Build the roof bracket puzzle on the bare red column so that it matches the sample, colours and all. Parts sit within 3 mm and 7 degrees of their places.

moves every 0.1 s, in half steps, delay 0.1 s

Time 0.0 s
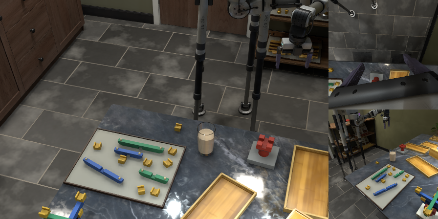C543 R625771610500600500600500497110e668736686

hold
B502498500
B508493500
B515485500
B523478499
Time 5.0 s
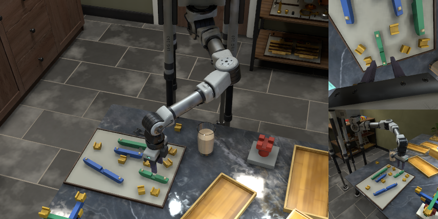C543 R484815514500600500542500591040e553744571

hold
hold
R501506497
R501514497
R501518497
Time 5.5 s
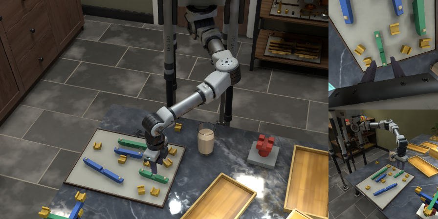C543 R484816514500600500542500591040e553744571

R500518496
R500518496500502500500
R503520496
R502520499
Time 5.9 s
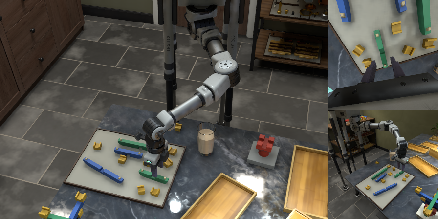C543 R484820513500600500542500591040e552747570

R502522499
R500524500
R502528499500500500467
R502528499
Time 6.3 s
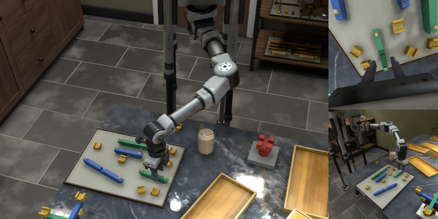C543 R484825513500600500543500590040e552750570

R500524500
R500514500
hold
hold
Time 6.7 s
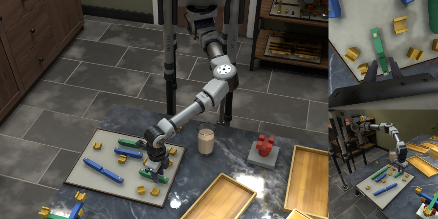C543 R484830513500600500543500590026e551752570

R500500500500500500484
hold
R500498500
R500490500
R500480500
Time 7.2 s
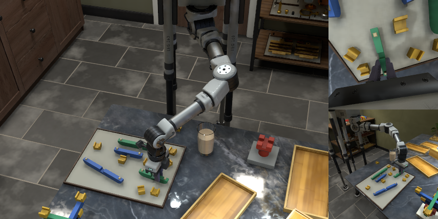C543 R484829513500600500543500590015e552751570

R501464497
R499456498
R498464501
R498478501
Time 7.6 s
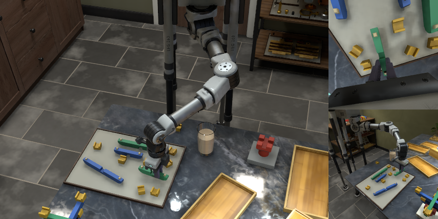C543 R484823513500600500543500590015e552748570

hold
hold
R500500500
hold
R500496500
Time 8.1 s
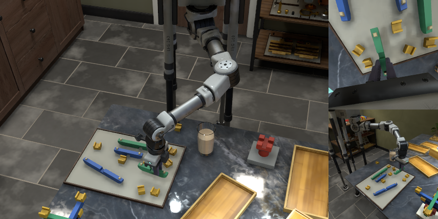C543 R484820513500600500543500590015e552747570

R505486502
R517472503
R547460505
R578456507500498500500
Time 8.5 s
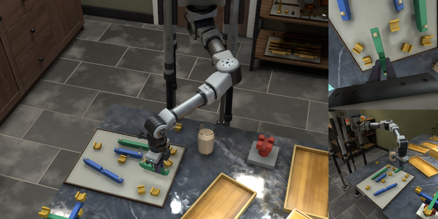C543 R487816513500600500543500590015e554745571

R596462512
R602470511
R604478510
R604482510502498499500
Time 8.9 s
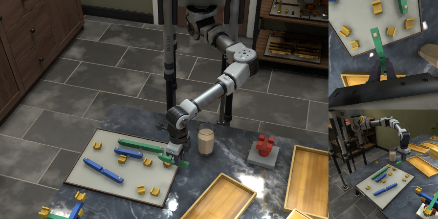C543 R507809516500600500542501591015e570739577

R606484514
R605484516500498500500
R605484521500498500500
R602484524
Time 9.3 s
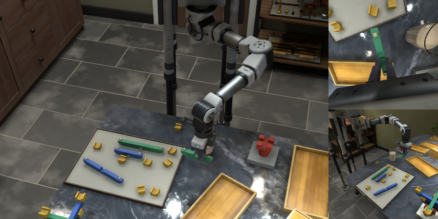C543 R530805519500600499541501591015e586737586

R603484526502498499500
R604482528
R604484528500498500500
R602488529
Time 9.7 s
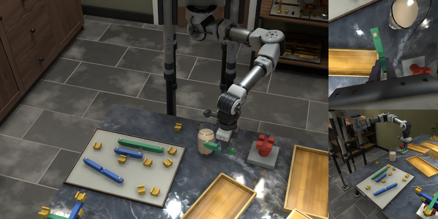C543 R552801525500600500540500592015e599734599

R604488532
R605484534502498499500
R603484535
R601490536500498500500
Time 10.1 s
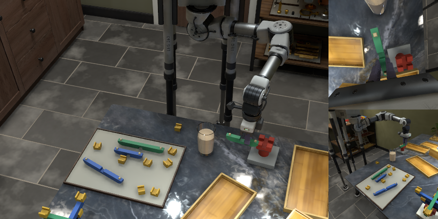C543 R577798533500600500538500592015e611732616

R598498538
R590508535
R565526527
R540538518
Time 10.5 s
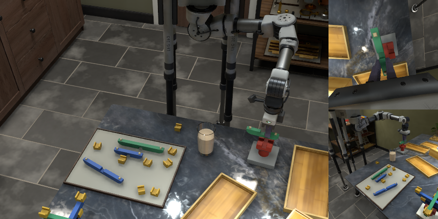C543 R594799540500600500538500593015e616732626

R519534506
R506522499
R499512498
R497504499500498500500
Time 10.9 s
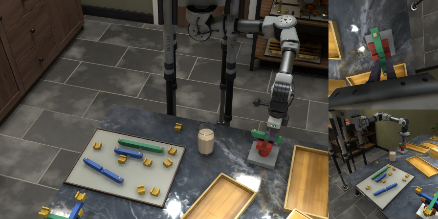C543 R597805541500600500538500592015e617736628

hold
R500498500
hold
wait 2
R498504496
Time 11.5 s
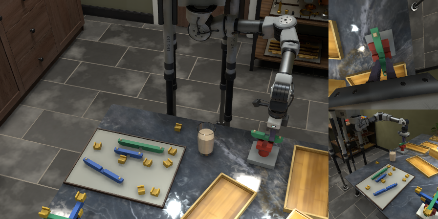C543 R597805541500600500537500593015e617736628

R496508493500502500500
R497512495
R499514498
R500516500
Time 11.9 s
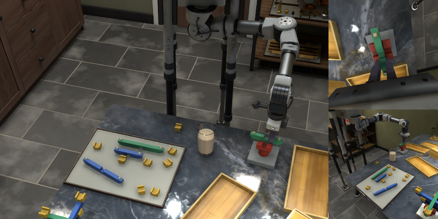C543 R597807540500600500538500592015e617737627

R500518500
R500514500
R500508500
hold
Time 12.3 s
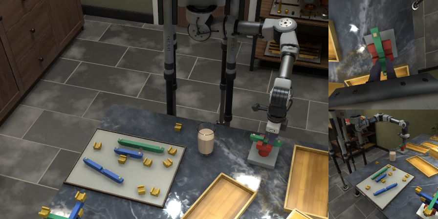C543 R597810540500600500538500592015e617738627

hold
hold
R500500500500500500515
R500500500500500500513
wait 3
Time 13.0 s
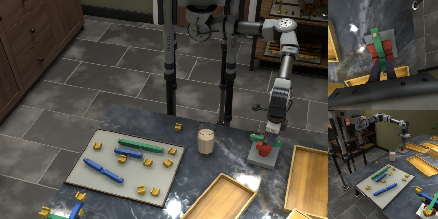C543 R597810540500600500538500592022e617739627

hold
R500492500
R499474498
R488456499500500500504
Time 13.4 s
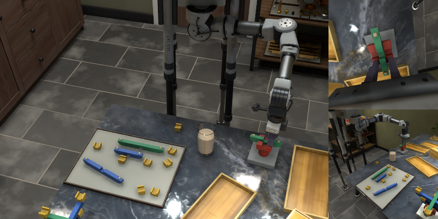C543 R597810540500600500538500592028e617738627

R466442499
R438444498500498500500
R410458494
R394472494
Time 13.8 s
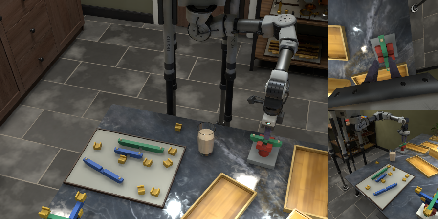C543 R590799540500600500537500593030e616732626

R388482496500498500500
R388486496
R389488494500498500500
R389492494501498502500
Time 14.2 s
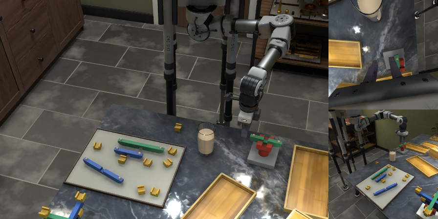C543 R563794538500600500536500593032e609728614

R388494496501498502500
R386498497500498500500
R386500497500498500500
R386506500
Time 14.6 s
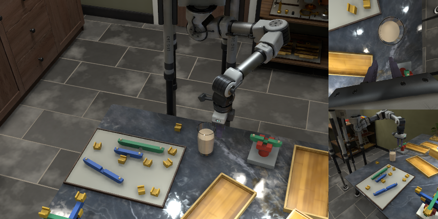C543 R542793537500600500535500594032e602726604

R384510505500498500500
R383514508
R384518510499498503500
R386522511499498503500
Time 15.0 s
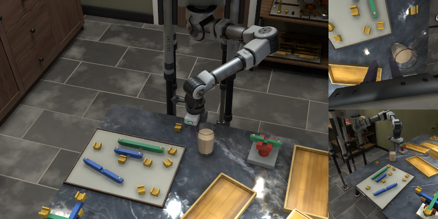C543 R518795538501600500533500594032e589726591

R387522512500498500500
R387524515500498500500
R389528516
R391532515498498501500
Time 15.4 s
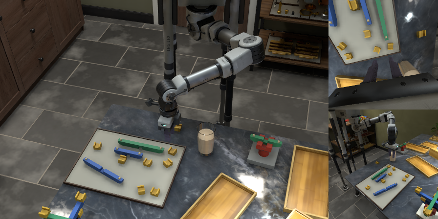C543 R493800540500600500532500595032e573729580

R392538517498498501500
R397544519500498500500
R403548516501498502500
R421554513
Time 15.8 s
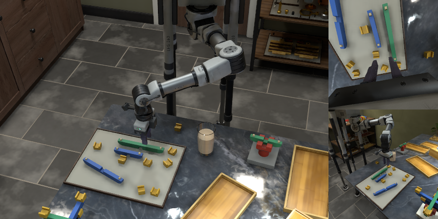C543 R470808544501600500531500595032e554733572

R447558507498498501500
R472552503
R487538502
R498522501
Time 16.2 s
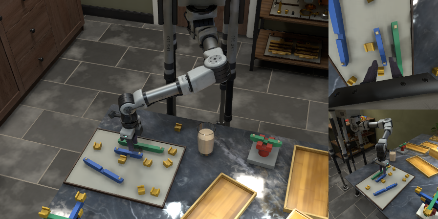C543 R458819546500600500529500596032e542740569

R500508500
hold
hold
R500516500500502500500
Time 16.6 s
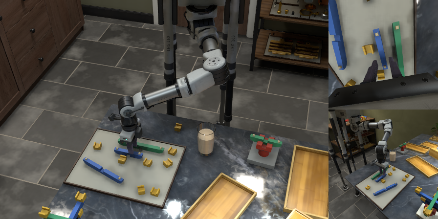C543 R457822546500600500529500596032e542742569

R501532497500504500475
R502536499
R500528500
R500514500
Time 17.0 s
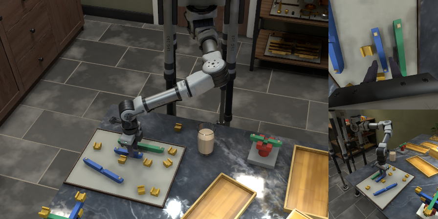C543 R458828545500600500531500595032e542744569

R500504500
hold
R500500500500500500493
R500500500500500500493
hold
R500490500
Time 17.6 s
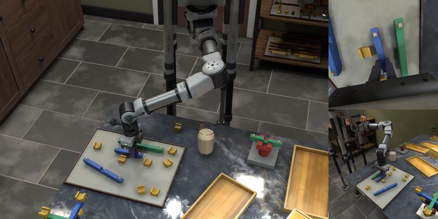C543 R458829545500600500531500595015e541745569

R500478500
R499464503
R499456503
R498464501
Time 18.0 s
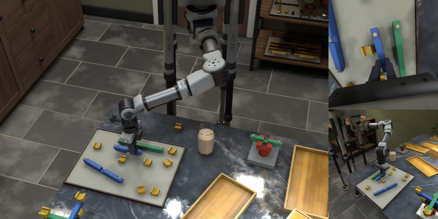C543 R457824546500600500531501595015e542743569

R500478500
hold
R499498498
R499500498
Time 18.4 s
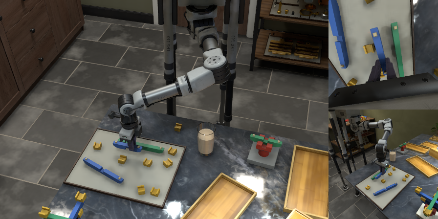C543 R457820546500600500531500595015e542740569

hold
R500496500500498500500
R504482498500494500500
R510464497500488500500
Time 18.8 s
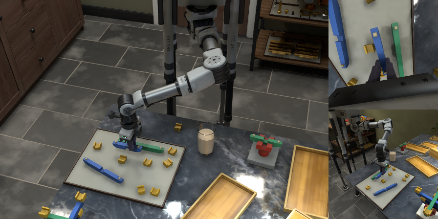C543 R457819546500600500530500595015e542740569

R529442492500480500500
R552426487502472499500
R574428482502468499500
R589442481500468500500
